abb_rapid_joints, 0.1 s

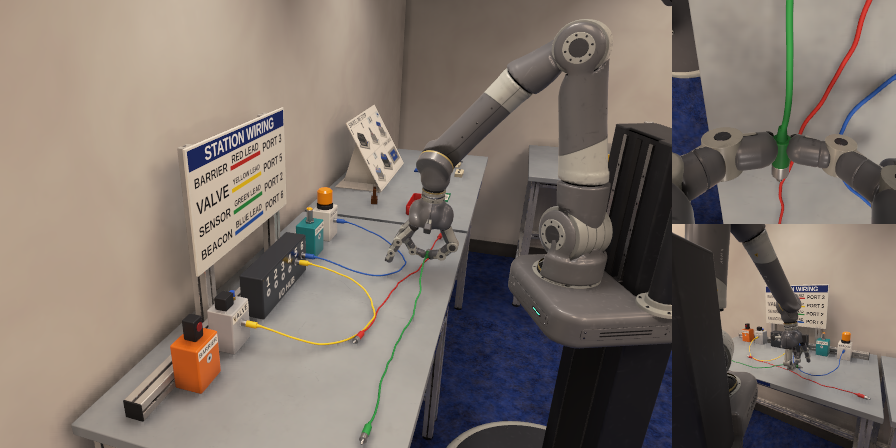R joints 73 2 37 139 -22 42 -15, 324 -233 63, 0 -11 -99, 92 -40 4, 5, tips 0 -17 156, 30 95 176, 0 12 159, -30 95 177. Torso joints 695. Base. Camera 694 1021 699, -9 -92 -39, -100 10 1
MoveAbsJ [73.3,2.2,36.5,138.7,-22.3,42.2,-15.2], vmax, fine, tool0;
g_MoveTo 5.3;
Set_thumb [0.0,-16.7,156.3];
Set_index [30.3,95.2,175.9];
Set_middle [0.0,11.9,158.7];
Set_ring [-30.3,94.8,176.6];
Set_torso [695.3];
Set_base [0.0,0.0,0.0];

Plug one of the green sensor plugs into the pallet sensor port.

MoveAbsJ [74.2,0.2,35.5,137.0,-15.8,40.7,-30.5], vmax, fine, tool0;
g_MoveTo 0.0;
Set_thumb [0.0,-3.7,149.0];
Set_index [30.3,94.8,176.1];
Set_middle [0.0,-9.8,145.1];
Set_ring [-30.3,95.0,176.0];
